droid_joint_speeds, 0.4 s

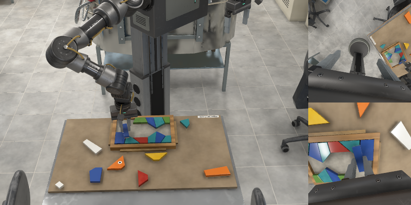R joints 45 80 -91 126 -53 -31 -24, 241 -452 77, 0 0 -100, -51 -86 0, 20. L joints 135 12 -110 126 -56 30 -154, 378 78 438, 0 0 -100, 0 -100 0, 110. Torso joints 935. Base. Camera 1272 -1156 1172, -60 51 -61, 66 75 -2

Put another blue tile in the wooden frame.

[0.39, -0.82, -0.10, 0.00, -0.66, -0.09, 1.26, 1.00, 0.00, 0.00, 0.00, 0.00, 0.00, 0.00, 0.01, 0.00, -0.001, 0.000, 0.000, 0.000]
